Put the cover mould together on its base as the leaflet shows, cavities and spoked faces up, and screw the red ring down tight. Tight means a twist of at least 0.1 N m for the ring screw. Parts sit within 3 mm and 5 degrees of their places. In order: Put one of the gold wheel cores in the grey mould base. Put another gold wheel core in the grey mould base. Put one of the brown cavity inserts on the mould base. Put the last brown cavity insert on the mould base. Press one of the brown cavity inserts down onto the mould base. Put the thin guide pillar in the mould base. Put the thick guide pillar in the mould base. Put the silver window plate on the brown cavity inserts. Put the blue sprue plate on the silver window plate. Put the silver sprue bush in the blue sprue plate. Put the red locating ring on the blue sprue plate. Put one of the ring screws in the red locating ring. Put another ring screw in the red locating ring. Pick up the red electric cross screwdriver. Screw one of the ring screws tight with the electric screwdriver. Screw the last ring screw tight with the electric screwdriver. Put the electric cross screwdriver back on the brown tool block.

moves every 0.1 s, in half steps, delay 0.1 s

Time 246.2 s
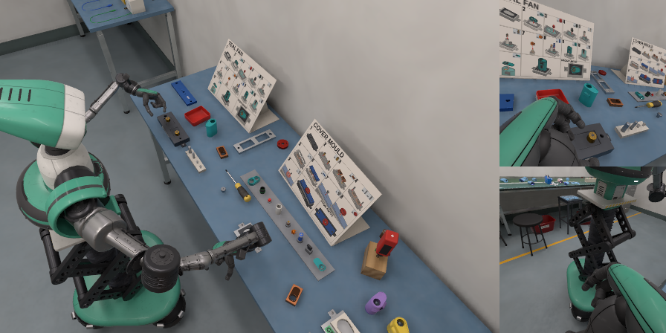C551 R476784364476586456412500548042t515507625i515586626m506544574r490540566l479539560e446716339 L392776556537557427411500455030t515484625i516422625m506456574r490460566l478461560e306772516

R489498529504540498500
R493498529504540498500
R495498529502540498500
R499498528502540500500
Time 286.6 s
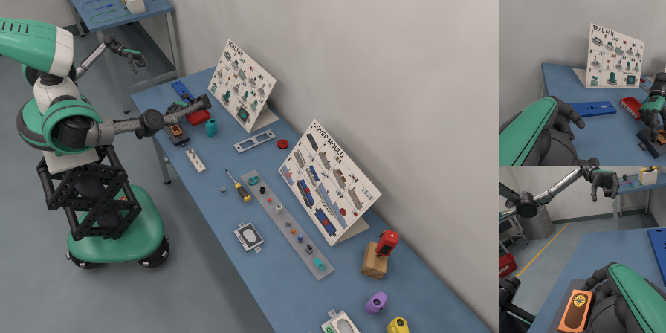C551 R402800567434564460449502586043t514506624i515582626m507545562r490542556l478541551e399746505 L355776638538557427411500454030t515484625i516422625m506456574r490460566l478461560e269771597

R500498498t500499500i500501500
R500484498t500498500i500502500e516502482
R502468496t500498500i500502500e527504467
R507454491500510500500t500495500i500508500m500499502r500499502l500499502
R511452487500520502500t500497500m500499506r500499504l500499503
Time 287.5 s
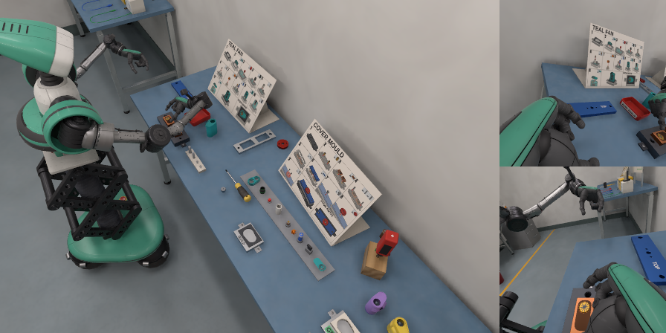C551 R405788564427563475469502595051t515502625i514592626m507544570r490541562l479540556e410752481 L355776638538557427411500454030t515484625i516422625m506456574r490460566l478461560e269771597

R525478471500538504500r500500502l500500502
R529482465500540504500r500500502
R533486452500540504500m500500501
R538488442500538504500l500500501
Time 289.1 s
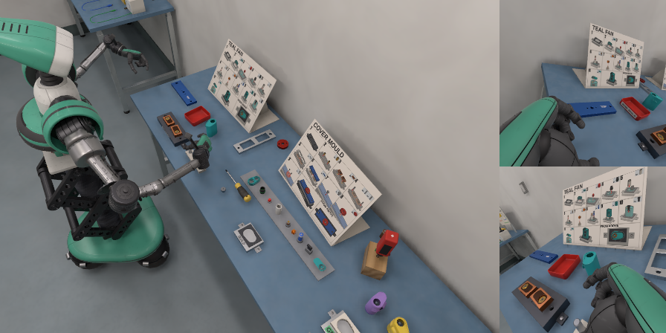C551 R441784511437558552564500577051t515502625i514592626m507544574r490540566l478539559e396742411 L355776638538557427411500454030t515484625i516422625m506456574r490460566l478461560e269771597

R519528464
R512522475500502500500
R505514485
hold
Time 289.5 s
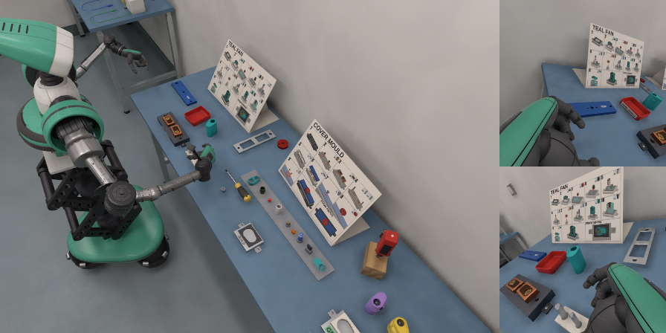C551 R445789503440557556568500573051t515502625i514592626m507544574r490540566l478539559e394742410 L355776638538557427411500454030t515484625i516422625m506456574r490460566l478461560e269771597

hold
hold
L509500487502500502500t500502500i500498500
L519502470504500502500t500508500i500492500
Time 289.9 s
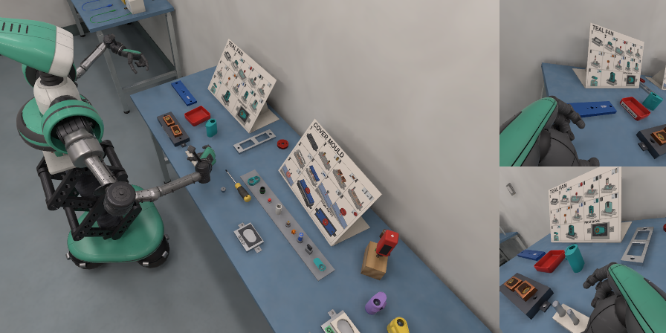C551 R445790502440557556568500573051t515502625i514592626m507544574r490540566l478539559e394742409 L356776638538558428411500454030t515485625i516422625m506456574r490460566l478461560e269771597

L533504446506500503500t500508500
L543506431508502503500i500494500
L554506418509502505500
L559508410511500505500
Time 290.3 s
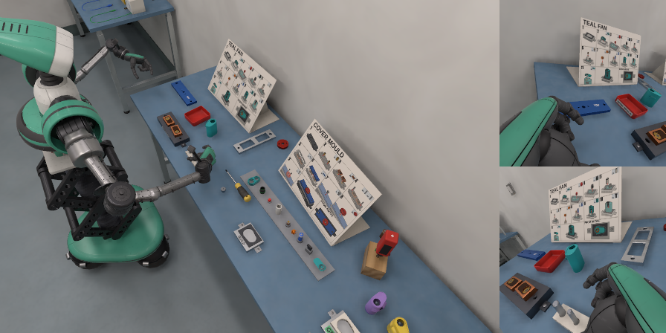C551 R445790502440557556568500573051t515502625i514592626m507544574r490540566l478539559e394742409 L362777627536562430411500454042t515492625i515414625m506456574r490460566l478461560e268774593

L561508405511500505500
L561508405513500505500
L563508405511502507500
L563508405511502507500
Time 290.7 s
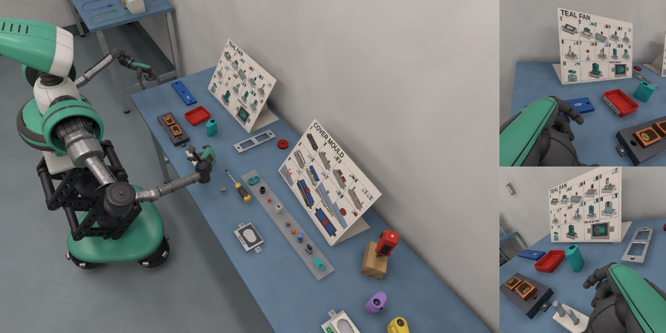C551 R445790502440557556568500573051t515502625i514592626m507544574r490540566l478539559e394742409 L374779608533569435411500455042t515492625i515414625m506456574r490460566l478461560e268777589

L563508405513500505500
L561508405513500505500
L561506405511500505500e547520485
L561508405511502505500e557520482
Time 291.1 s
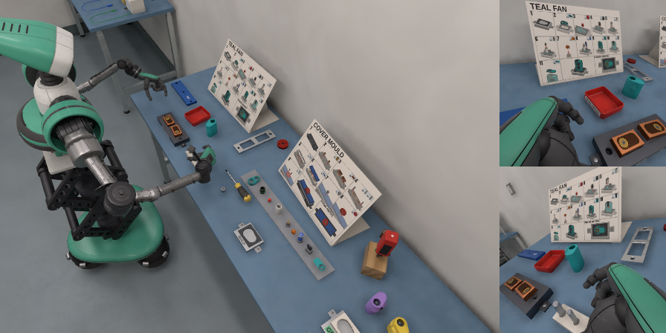C551 R445790502440558555568500573051t515502625i514592626m507544574r490540566l478539559e394742409 L386781589529575441411500455042t515492625i515414625m506456574r490460566l478461560e274779587

L561508405513502505500
L559508408513500505500
L556506412511500505500
L550506421509500505500
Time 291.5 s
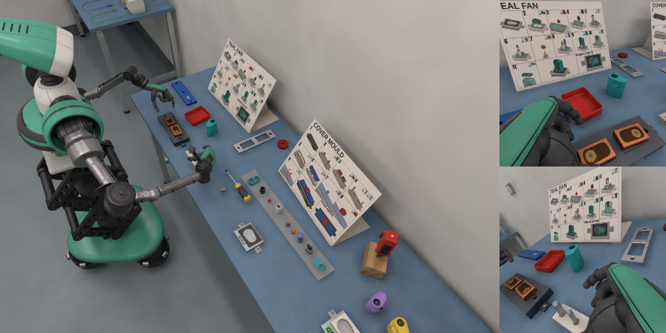C551 R445790502440558555568500573051t515502625i514592626m507544574r490540566l478539559e394742409 L398783570526581447410500456042t515492625i515414625m506456574r490460566l478461560e286783583

L544506433509500505500
L535504444508500503500
L526504457
L519502470504502502500
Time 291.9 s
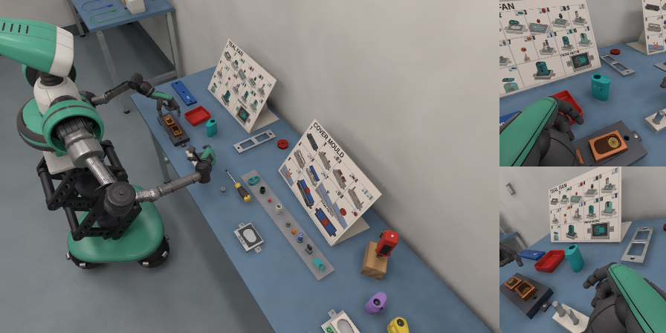C551 R445790502440558556568500573051t515502625i514592626m507544574r490540566l478539559e394742409 L406784557524584452410500456042t515492625i515414625m506456574r490460566l478461560e297784579

L510502483
L503498494500500500500
L500500500
hold
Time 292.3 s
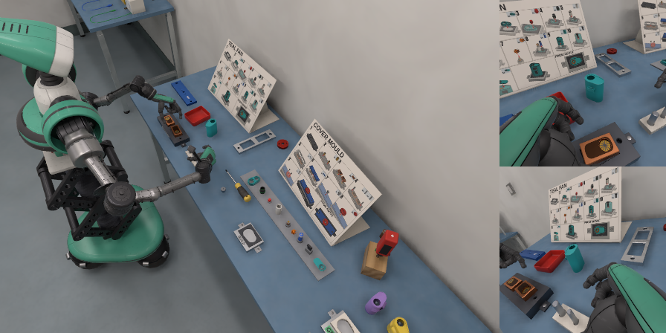C551 R445790502440557556568500573051t515502625i514592626m507544574r490540566l478539559e394742409 L408784554523585452410500456042t515492625i515414625m506456574r490460566l478461560e300784577

hold
hold
L504520496500498500500
L509540489
L513552485502496500500
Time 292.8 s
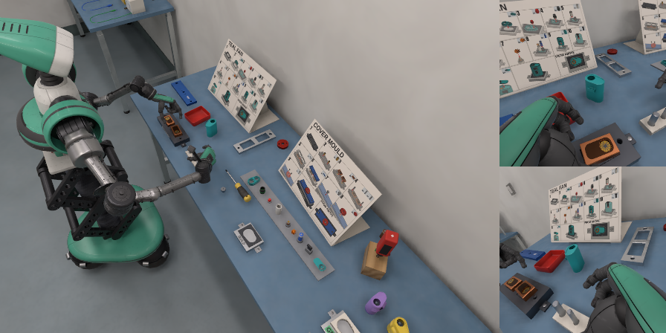C551 R445790502440557556568500573051t515502625i514592626m507544574r490540566l478539559e394742409 L409787554523585452410500456042t515492625i515414625m506456574r490460566l478461560e299785576

L513550485t500497500i499503500
L509540485t500495500i499505500
L507528487i500505500
L503514494t500496500i500505500
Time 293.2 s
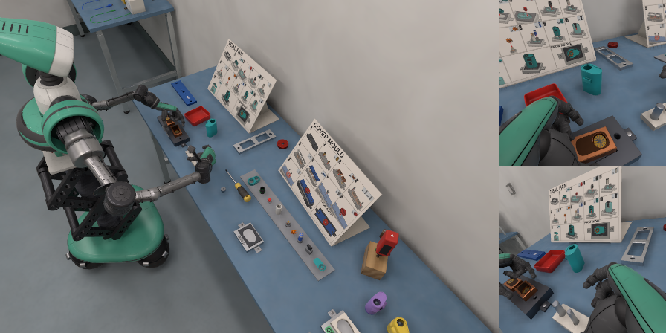C551 R445790502440557556568500573051t515502625i514592626m507544574r490540566l478539559e394742409 L411796551524585453411500454037t515489625i515417625m506456574r490460566l478461560e298786573

Lt500497500i500505500
Lt500497500i500505500
Lt500497500i500505500
Lt500496500i500505500
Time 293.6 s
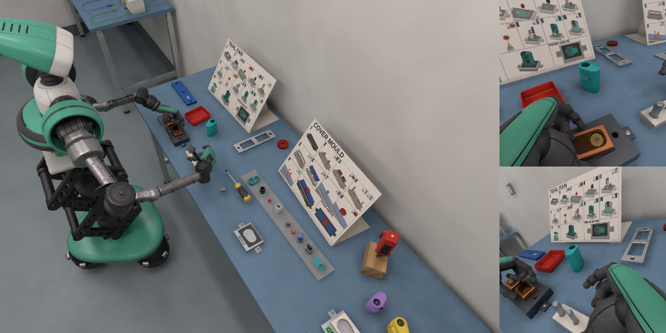C551 R445790502440557556568500573051t515502625i514592626m507544574r490540566l478539559e394742409 L412797550524585453411500454031t515486625i515423625m506456574r490460566l478461560e298786572

Lt500496500i500505500
Lt500495500i500505500
Lt500495500i500505500
Lt500500499i500505500
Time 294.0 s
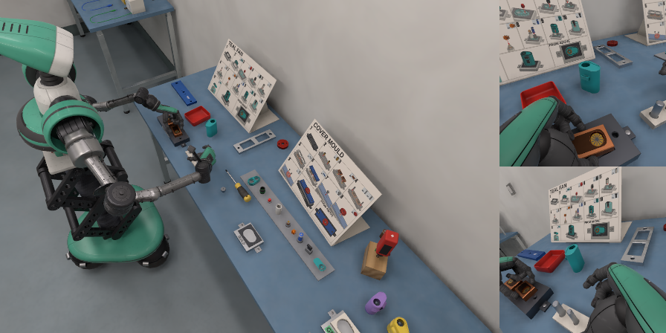C551 R445790502440557556568500573051t515502625i514592626m507544574r490540566l478539559e394742409 L412797550524585453411500454024t515482625i515428625m506456574r490460566l478461560e298786572

L500500500t500501500i500505500
Lt500495499i500504499
Lt501488499i501508498m500500497r500500498l501500498
Lt501482497i502513496r500500497
Lm500500497r500500497l501500497
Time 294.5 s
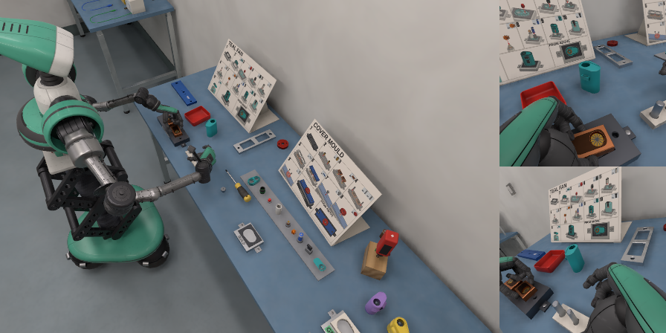C551 R445790502440557556568500573051t515502625i514592626m507544574r490540566l478539559e394742409 L412797550524585453411500454022t515481624i515432625m506456574r490460566l479461559e298786572

Li502514496m500500497r500500497
Lm500500497r500500497l501500497
Lm500500497r500500497
L500498500500498500500
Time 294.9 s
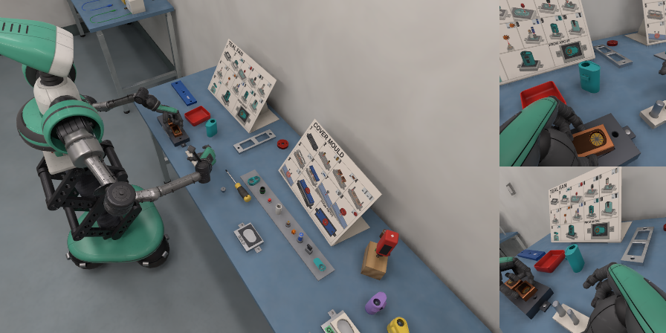C551 R445790502440557556568500573051t515502625i514592626m507544574r490540566l478539559e394742409 L412797550524585453411500454021t515480625i515432625m506456569r490460561l479461556e298786572

L500498498500494500500m500500497r500500497l500500498e498500500
L498498498498488500500e496500502
L498498498498486500500e496500504
L498498498498486500500t502484497m500500497r499499498l500499498
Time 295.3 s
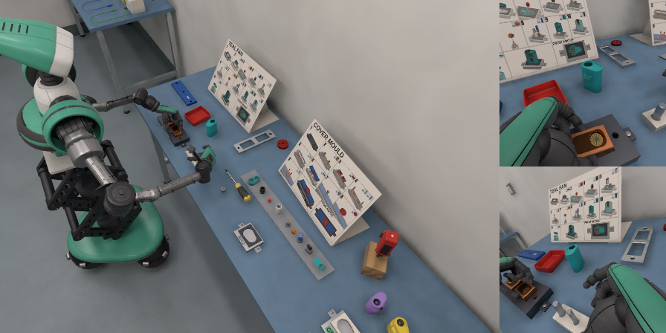C551 R445790502440557556568500573051t515502625i514592626m507544574r490540566l478539559e394742409 L411797550526585454414500449021t514479625i515432625m506456566r491460559l479460553e298786573

L498500498e498500500
L498502498e498500504
L500504500
L500506500500502500500m500499499r500498499l500499499
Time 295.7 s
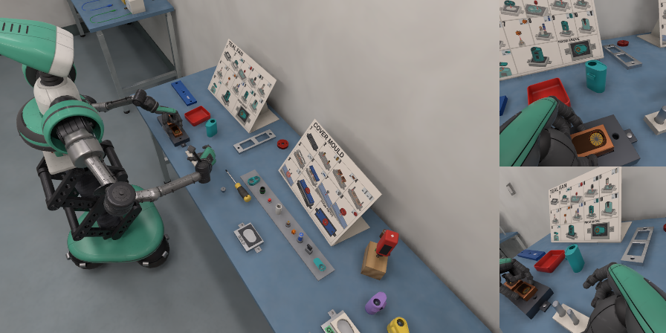C551 R445790502440558556568500573051t515502625i514592626m507544574r490540566l478539559e394742409 L411797550529585455416499445020t514479625i515432625m506456563r490459557l479459552e297786573

hold
hold
L500506498
Lt501488498i501511498
